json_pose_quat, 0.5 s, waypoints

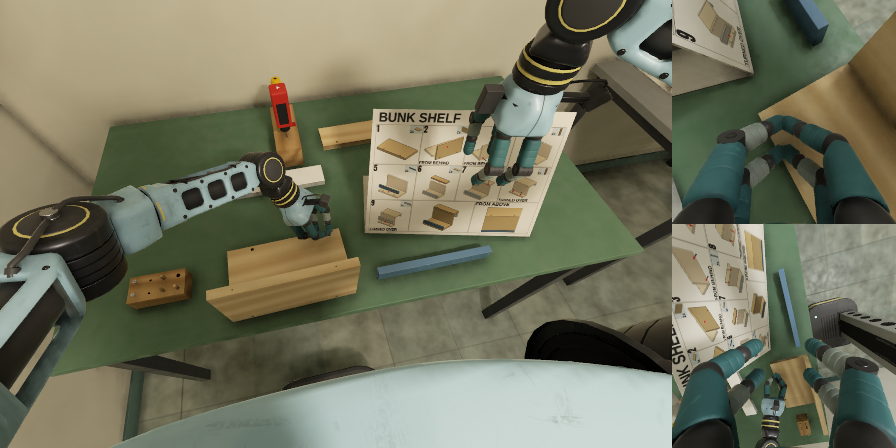R 371 -302 338, 1 0 -100, -97 24 -1, 43, tips 19 -30 131, 19 29 132, -19 30 131, -19 -30 131. L 470 -55 54, -19 -44 -88, -88 48 -5, 0, tips 18 3 129, 19 -5 130, -19 -4 129, -19 4 131. Base. Head -12 59. Camera 115 -15 673, 51 -11 -86, -21 -98 0
{"right": {"position": [0.371, -0.302, 0.338], "rotation": [0.002, -0.617, 0.787, -0.002], "gripper": 0.043, "thumb": [0.019, -0.030, 0.131], "index": [0.019, 0.029, 0.132], "middle": [-0.019, 0.030, 0.131], "ring": [-0.019, -0.030, 0.131]}, "left": {"position": [0.470, -0.055, 0.054], "rotation": [0.199, 0.490, -0.837, 0.145], "gripper": 0.000, "thumb": [0.018, 0.003, 0.129], "index": [0.019, -0.005, 0.130], "middle": [-0.019, -0.004, 0.129], "ring": [-0.019, 0.004, 0.131]}, "base": [0.000, 0.000, 0.000], "head": [-0.214, 1.028]}

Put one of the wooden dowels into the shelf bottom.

{"right": {"position": [0.373, -0.302, 0.338], "rotation": [0.002, -0.615, 0.789, -0.001], "thumb": [0.019, -0.029, 0.132], "index": [0.019, 0.029, 0.131], "middle": [-0.019, 0.029, 0.131]}, "left": {"position": [0.471, -0.053, 0.056], "rotation": [0.209, 0.491, -0.834, 0.141], "thumb": [0.019, -0.027, 0.104], "index": [0.019, 0.038, 0.085], "middle": [-0.019, 0.038, 0.086], "ring": [-0.019, -0.041, 0.084]}}
